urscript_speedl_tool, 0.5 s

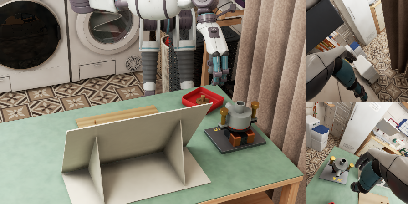R 224 816 1471, 0 100 -1, 16 -1 -99, 59, tips 21 18 153, 34 98 154, 9 98 154. L 945 834 1779, 0 100 0, -12 0 99, 119, tips 21 13 152, 30 -130 154, 6 -130 154. Camera 1035, 1 53 85, 100 -2 0

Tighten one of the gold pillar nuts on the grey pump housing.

speedl(in_tool([-0.202, -0.097, -0.041, -0.01, -0.01, -0.34]), a=5) # right
rq_move(126) # right
set_thumb([0.000, 0.000, 0.000]) # right
set_index([0.000, 0.000, 0.000]) # right
set_middle([0.000, 0.000, 0.000]) # right
speedl(in_tool([0.000, 0.000, 0.000, 0.00, 0.00, 0.00]), a=5) # left
rq_move(0) # left
set_thumb([0.000, 0.000, 0.000]) # left
set_index([0.000, 0.000, 0.000]) # left
set_middle([0.000, 0.000, 0.000]) # left
